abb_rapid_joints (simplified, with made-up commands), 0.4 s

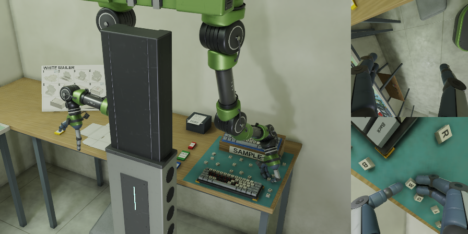R joints 16 7 57 -37 -83 -58, 402 -381 804, 0 0 -100, 61 79 0, 23, tips 0 -21 129, 12 20 130, -12 20 130. L joints 91 -14 112 -13 -115 -18, 47 524 977, -4 36 -93, -27 -90 -33, 126, tips 0 75 145, 12 -74 147, -12 -74 147. Torso joints 833. Base. Camera -1126 -686 1933, 78 42 -47, 47 -88 0
T_ROB_R: MoveAbsJ [16.1,7.4,57.2,-36.8,-83.3,-57.9], v10, fine, tool0;
T_ROB_R: g_MoveTo 23.4;
T_ROB_R: Set_thumb [0.0,-20.8,129.2];
T_ROB_R: Set_index [11.5,19.8,130.5];
T_ROB_R: Set_middle [-11.5,19.7,130.5];
T_ROB_L: MoveAbsJ [91.4,-14.5,111.7,-13.4,-114.6,-18.0], v10, fine, tool0;
T_ROB_L: g_MoveTo 126.1;
T_ROB_L: Set_thumb [0.0,75.2,145.4];
T_ROB_L: Set_index [11.5,-74.1,146.5];
T_ROB_L: Set_middle [-11.5,-74.1,146.5];
Set_torso [833.5];
Set_base [0.0,0.0,0.0];

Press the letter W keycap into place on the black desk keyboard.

T_ROB_R: MoveAbsJ [16.1,7.5,57.0,-36.9,-83.1,-58.0], v10, fine, tool0;
T_ROB_R: g_MoveTo 12.8;
T_ROB_R: Set_thumb [0.0,-16.0,129.2];
T_ROB_R: Set_index [11.5,15.4,130.2];
T_ROB_R: Set_middle [-11.5,13.9,130.3];
Set_base [0.1,0.0,0.0];
